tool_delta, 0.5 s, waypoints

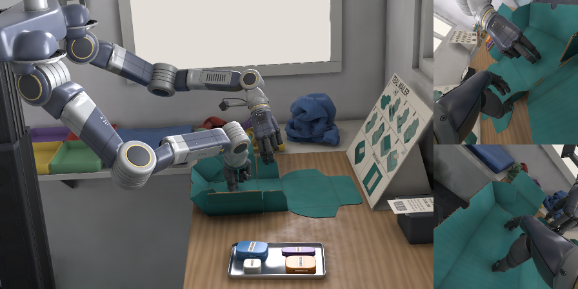R -2 795 1759, 2 100 2, 0 -2 100, 90, tips 14 -7 124, 24 97 126, 6 98 124, -10 40 64, -21 39 58. L 109 742 1883, 23 97 0, -2 0 100, 19, tips 16 -32 123, 23 -66 125, 6 -67 124, -10 -40 65, -21 -39 58. Base. Camera 810, -2 34 94, 100 6 0

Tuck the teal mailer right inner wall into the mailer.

R503497517501502500497t502504501i500500500m500501501l500500499 L498500514500500500507t499505502i501499501m501500501r500500502l500500501 B500500500
